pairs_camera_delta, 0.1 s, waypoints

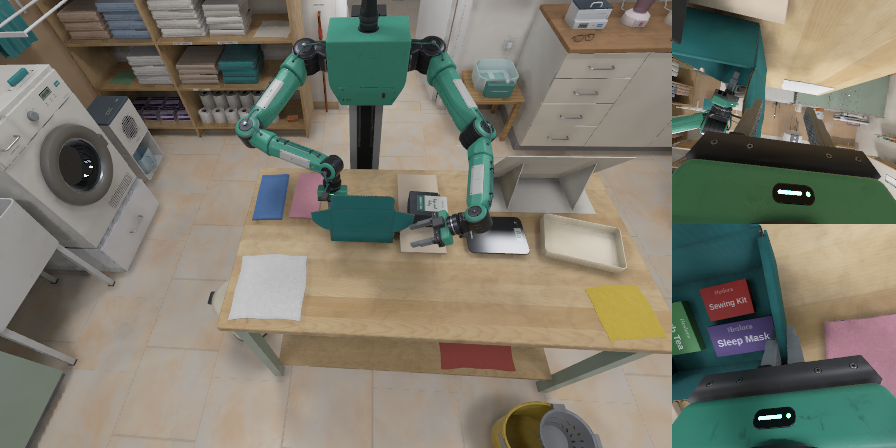R -10 -44 1339, 3 77 64, -100 -3 8, 9. L 264 39 1134, -84 26 47, -7 81 -58, 60. Base. Camera 1988, -5 -58 -81

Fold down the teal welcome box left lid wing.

R: position x=-1 y=+1 z=+4 rotation rx=+0.4 ry=-0.2 rz=+0.0 grip=-9 | L: position x=+0 y=-12 z=+9 rotation rx=+0.0 ry=+0.0 rz=+0.0 grip=+4 | base forward=+0 left=+0 turn_left=+0.0
